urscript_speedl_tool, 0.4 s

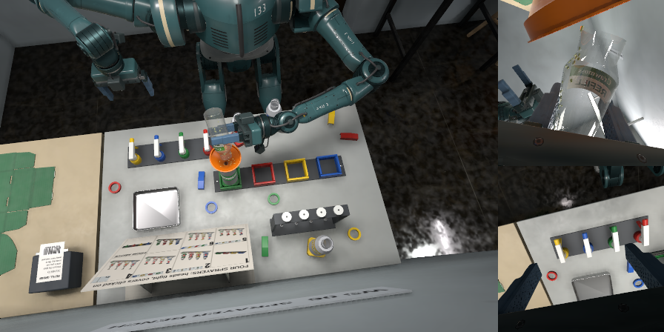R -361 735 498, 0 100 0, 99 0 13, 110. L -106 722 350, -96 -11 -25, 27 -58 -77, 49. Base. Camera 1021, -1 94 34, 100 1 0

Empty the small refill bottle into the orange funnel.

speedl(in_tool([0.000, 0.000, 0.000, 0.00, 0.00, 0.00]), a=5) # right
rq_move(0) # right
speedl(in_tool([0.000, 0.000, 0.000, 0.00, 0.00, 0.00]), a=5) # left
rq_move(162) # left
set_base([0.000, 0.000, 0.000])
